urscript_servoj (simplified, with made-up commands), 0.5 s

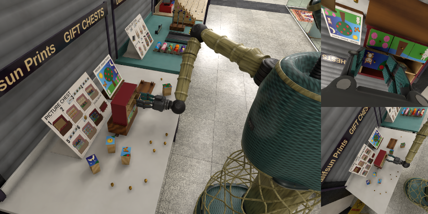R joints 97 59 39 127 151 -90 127, 702 -355 157, 97 -22 0, 22 97 0, 58. Torso joints 709. Base. Camera 621 647 987, -3 -75 -66, -100 0 5
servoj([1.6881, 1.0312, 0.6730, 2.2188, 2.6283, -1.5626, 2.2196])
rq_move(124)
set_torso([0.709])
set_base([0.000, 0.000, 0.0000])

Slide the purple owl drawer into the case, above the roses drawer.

servoj([1.6885, 1.0265, 0.6792, 2.2019, 2.6356, -1.5502, 2.2235])
rq_move(145)
set_base([0.000, 0.000, 0.0002])
